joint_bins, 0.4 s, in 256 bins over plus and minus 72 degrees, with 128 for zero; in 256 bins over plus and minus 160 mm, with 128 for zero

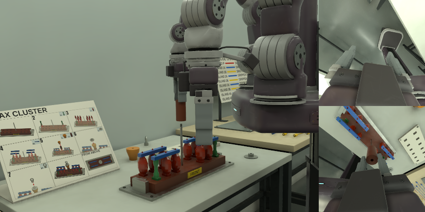R joints -12 -5 27 121 0 36 -9, 321 -132 1104, 0 0 -100, 36 -93 0, 35. L joints 51 -4 33 115 1 37 -52, 239 409 1093, 1 -1 -100, 0 -100 1, 94. Torso joints 809. Base. Camera 238 1040 1222, 13 -98 -12, -99 -13 -3

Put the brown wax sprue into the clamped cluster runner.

128 127 130 130 129 123 127 67 128 128 128 128 128 128 128 255 128 128 128 128
